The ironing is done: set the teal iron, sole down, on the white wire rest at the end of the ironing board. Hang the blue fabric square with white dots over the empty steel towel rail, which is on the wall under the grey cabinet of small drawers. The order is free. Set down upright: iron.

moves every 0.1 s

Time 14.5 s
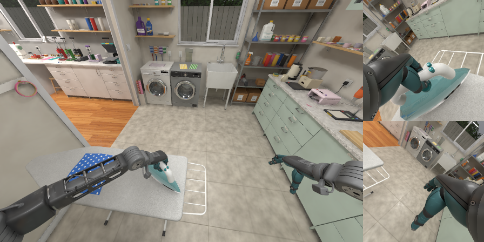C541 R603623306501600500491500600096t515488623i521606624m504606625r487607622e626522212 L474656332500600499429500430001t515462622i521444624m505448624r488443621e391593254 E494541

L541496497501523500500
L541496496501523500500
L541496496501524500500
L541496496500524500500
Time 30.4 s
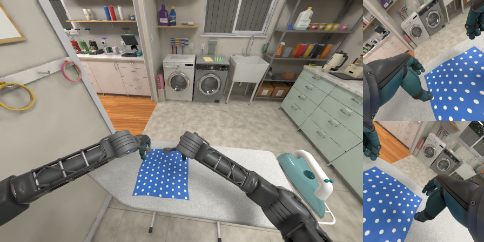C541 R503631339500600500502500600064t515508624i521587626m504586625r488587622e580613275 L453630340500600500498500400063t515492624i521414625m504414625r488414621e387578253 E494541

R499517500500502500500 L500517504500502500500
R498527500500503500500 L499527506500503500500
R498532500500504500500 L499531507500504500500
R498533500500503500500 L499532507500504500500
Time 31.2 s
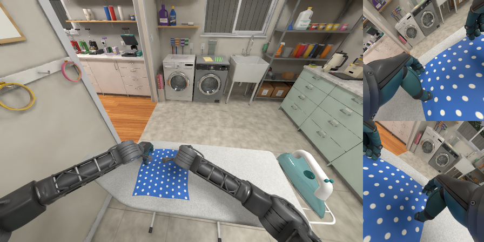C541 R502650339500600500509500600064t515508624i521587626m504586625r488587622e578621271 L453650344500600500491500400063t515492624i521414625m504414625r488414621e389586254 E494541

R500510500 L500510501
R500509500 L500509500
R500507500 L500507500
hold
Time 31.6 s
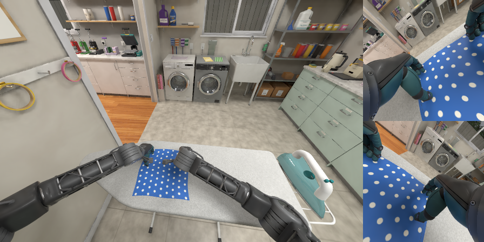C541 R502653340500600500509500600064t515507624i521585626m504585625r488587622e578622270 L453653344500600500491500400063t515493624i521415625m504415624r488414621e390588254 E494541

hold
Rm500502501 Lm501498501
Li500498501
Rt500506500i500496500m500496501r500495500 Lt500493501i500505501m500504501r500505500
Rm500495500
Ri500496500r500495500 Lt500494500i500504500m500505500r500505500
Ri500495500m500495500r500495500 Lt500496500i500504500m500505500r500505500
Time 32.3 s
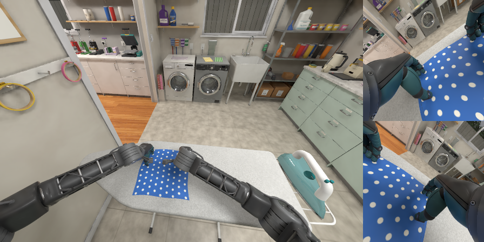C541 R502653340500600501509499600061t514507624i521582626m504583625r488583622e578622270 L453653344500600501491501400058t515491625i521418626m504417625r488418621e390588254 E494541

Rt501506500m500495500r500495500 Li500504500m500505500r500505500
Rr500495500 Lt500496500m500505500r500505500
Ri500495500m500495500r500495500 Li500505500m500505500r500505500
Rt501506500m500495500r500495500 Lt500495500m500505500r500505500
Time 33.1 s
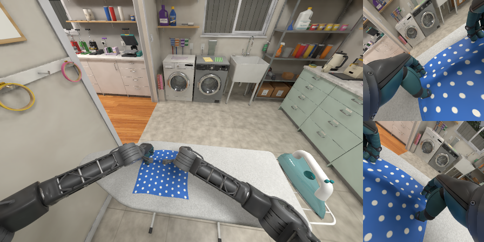C541 R502653340500600501509499600052t515510624i521578626m504574625r488570622e578622270 L453653345500600501491501400044t515485625i521423626m504428625r488430621e390588254 E494541

Ri500494499m500495500r500495500 Lt500494500i500507499m500505500r500504500
Rt500501500m500495500r500495500 Li500508499m500505500r500504500
Ri500494500r500495500 Lt500494500m500505500r500504500
Ri500496500m500495500r500495500 Lt500493500i500505500m500505500r500504500
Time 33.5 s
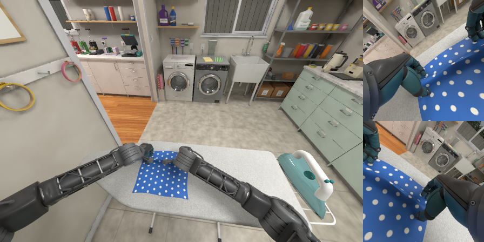C541 R502653340500600500509500600047t515510624i521574625m504570625r488565622e578622270 L453653344500600501491501400035t515482625i521429625m504433625r488434621e390588254 E494541

R501506497i500496500r500495500 Li500505500m500505500r500504500
Ri500495500m500495500r500495500 Lt500492499i500505500m500505500r500504500
Rm500495500r500495500 Lt501491499i500505500m500506500r500504500
Ri500495500m500495500r500494500 Lt501491499i500505500m500506500r500504500
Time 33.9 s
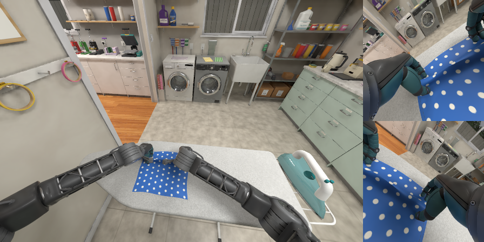C541 R502653340500600501509499600044t515509624i521571626m504565625r488558622e578622270 L453653344500600500491500400024t515476625i521435625m504440626r488439621e390588254 E494541

Ri500494500m500495500r500494500 Lt500493500i500505500m500506500r500504500
Ri500494500m500495500r500494500 Lt500495500i500506500m500506500r500504500
Ri500493500m500495500r500494500 Lt500495500i500507500m500506500r500504500
Ri500492499m500494499r500495500 Lt500494500i500507500m500506500r500504500
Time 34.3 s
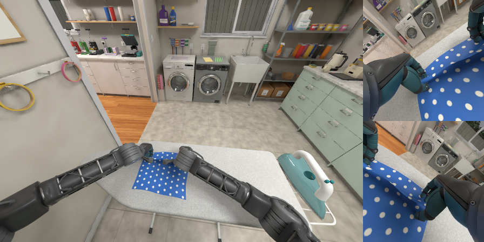C541 R502652340500600501509499600040t515510624i521568626m504561626r488551622e578622270 L453653345500600501491501400012t515469625i521439626m504446626r488444621e390588254 E494541

Ri500492499m500494499 Lt500494500i500508499m500506499r500505500
Ri500497499m500494500 Lt500495500i500509499m500506499r500505500
R500507495m500495500 Lt500494500i500508499r500505500
Rm500495500 Lt500494500i500503499r500505500
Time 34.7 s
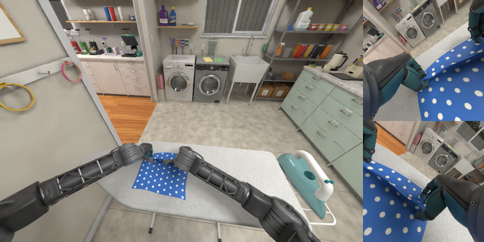C541 R502652340500600501509499600035t515510624i521565626m504554625r488547622e578622270 L453653345500600501491501400001t515464625i521445626m504452626r488449622e390588254 E494541

Rm500495500 Lt500493500i500501499r500503500
Ri500499500m500495500 Lt501489496i500508497m501504498
Rt500508500m500499500r500504500 Lt503472488i498518492m501509495
Rt501525497i499490497m501496498 Lt505458476i497527486m502513492
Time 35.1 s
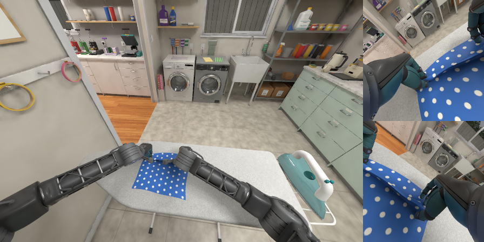C541 R502653340500600501509499600032t515511624i521564626m503550625r488548622e578622270 L453653344500600501491501400000t515463625i522450625m504452626r488453622e390588254 E494541

Rt503541490i499481493m501492495 Lt506454472i496527485m502514491
Rt505549482i499474489m502487493r500500499 Lt507455473i494525486m503513492
Ri499481491m501488494r500497500
Ri500484494r500496500 Lt507457474i496528485
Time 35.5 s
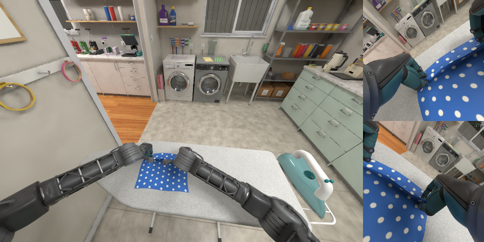C541 R502653340500600500509500600000t516537620i520551621m504544622r488550621e578622270 L453653344500600501491501400000t515460624i522450626m503452625r488453622e390588254 E494541

Rt504529486i500483493m502490496
Rt503530485i498483493
Rt504532483i499481491m501491495
Rt504533483i499480491
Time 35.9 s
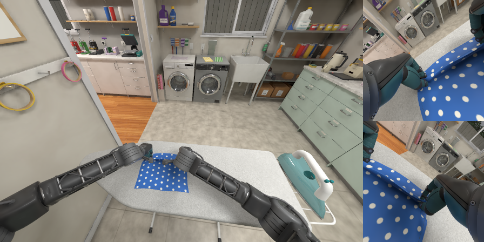C541 R502653340500600500509500600000t516537622i520549623m504543623r488547622e578622270 L453653344500600501491501400000t514460624i522450626m503452625r488453622e390588254 E494541

Rt504534482i499480490
Ri498479490
Rt504535481i498479489
hold
Rt504536480i498479488
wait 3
R500500497 L498500497
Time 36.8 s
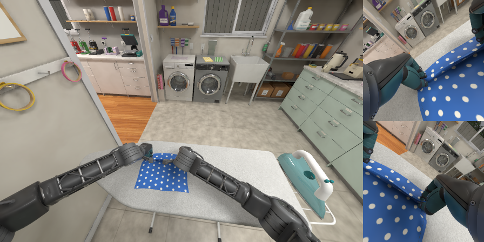C541 R502653340500600500509500600000t516536622i521548624m504543623r488547622e578622270 L453653344500600501491501400000t514461624i522450626m503452625r488453622e390588254 E494541

R500494496 L498494496
R500485495 L498485495
R500477497e502491506 L499478496
R500474498e502490507 L500475498
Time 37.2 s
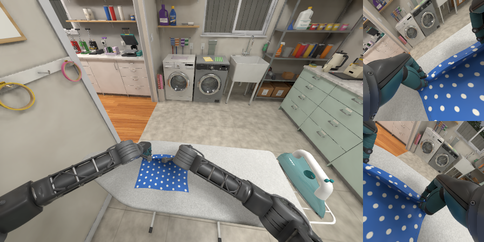C541 R502646338500600500509500600000t516536622i521548624m504543623r488547622e578620271 L453646343500600500491500400000t514460624i522450626m503452625r488453622e388585253 E494541

R501475497e501491506 L499476498
R500480496 L499481496499500500500
R500485497 L499486497
R500492499 L500493499
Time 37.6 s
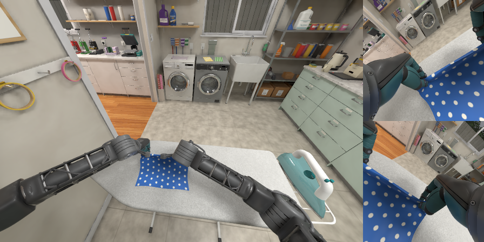C541 R502638337500600500509500600000t516536622i521548624m504543623r488547622e578617273 L452639341500600500491500400000t514460624i522450626m503452625r488453622e387582252 E494541

hold
hold
hold
hold
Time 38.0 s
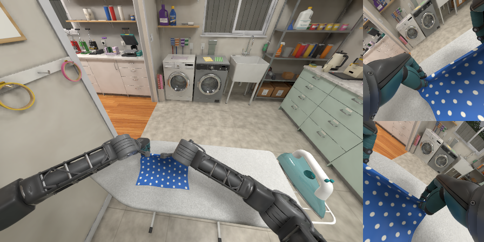C541 R502638337500600500509500600000t516536622i521548624m504543623r488547622e578617273 L453638341500600499491499400000t514460624i522450626m503452625r488453622e387582253 E494541

hold
hold
hold
hold
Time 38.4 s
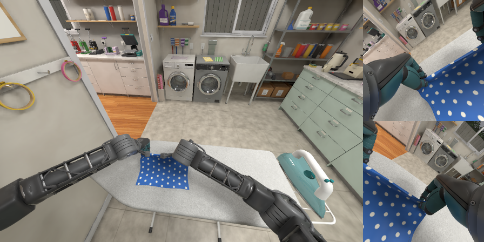C541 R502638337500600500509500600000t516536622i521548624m504543623r488547622e578617273 L453638341500600499491499400000t514460624i522450626m503452625r488453622e387582252 E494541

hold
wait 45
R499496498503501500500 L499496499503500499500
R498490496507501500500 L498490497507501499500e491496492
R497482492512501499500 L496481494512501499500e484494485
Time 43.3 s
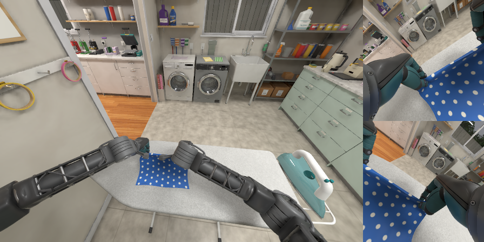C541 R501635336500600506510494599000t516536622i521548624m504543623r488547622e579617273 L452636341501600506490506401000t514460624i522450625m503452625r488453622e385581251 E494541

R495475489517501498500 L495474492516501498500
R494470486520501498500 L495471490520502497500
R493468485522502498500 L494469489522502497500
R493469484523502497500 L493469488522502497500
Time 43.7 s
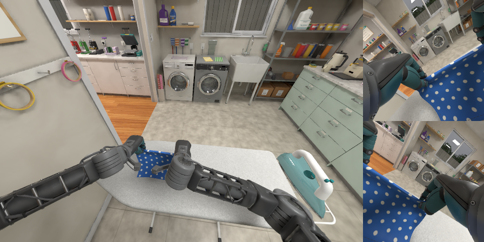C541 R499622332504593536512464593000t516536622i521549624m504543623r488547622e580616274 L450622338505594535489535407000t514460624i522450625m503452625r488453622e376581241 E494541

R492471484523502497500e497491506 L493470488523502497500
R491472483523502497500i498478488 L492472487523502497500
R491473482523502497500 L491474486523502496500
R490475480522502497500 L490475485523502496500e486506470
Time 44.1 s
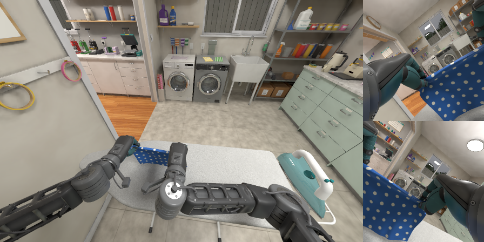C541 R496611326508579561512438578000t516536622i521549624m504543623r488547622e578612276 L447611334509580560489561421000t514460624i522450626m503452625r488453622e369584229 E494541

R489477480522502496500 L490476484523502496500
R489478480523502496500t504536480e484499502 L489478483523502496500
R488481479523502496500e483510497 L488481482523502495500
R488483477523502496500e482515494 L487482481523502495500
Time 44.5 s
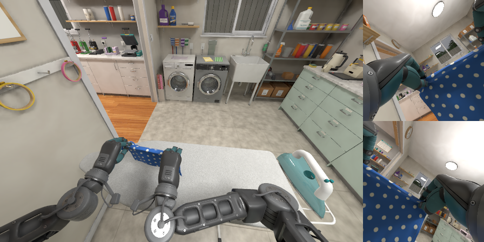C541 R491600317515551585509414550000t516536622i521549625m504543624r488547622e572612277 L443600326516552584491586449000t514460624i522450625m503452625r488453622e364587216 E494541

R487484477523503495500e482516492 L486483481524502495500
R487484477523503495500e483517491 L486485481524502495500
R486486477522502495500e485517490 L486487481523502495500
R487488477521502496500e487518489 L486488481522502495500
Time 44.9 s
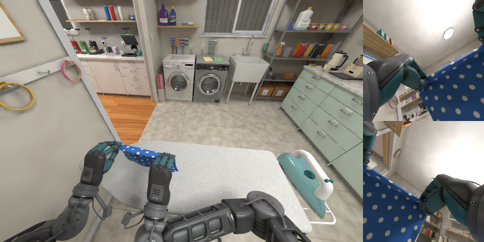C541 R486593309520524595505403523000t516537622i521549625m504543624r488547622e565619273 L438593319520524595495597476000t514460624i522450625m503452625r488453622e362588208 E494541

R488489479520502496500e489516488 L487489483520501495500
R491493485515501497500e493512490 L490493488515501496500
R495495491510501498500e496507494 L494496492510501498500
R498497496e499504498 L497498497505500499500
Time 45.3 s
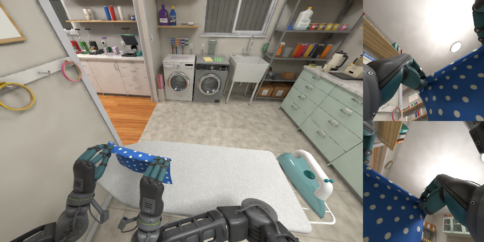C541 R482589303522502598501400501000t516537622i521550625m504544624r488547622e561625269 L435589313523502597500600498000t514460624i522450625m503452626r488453622e362589205 E494541

hold
L499500501
hold
hold
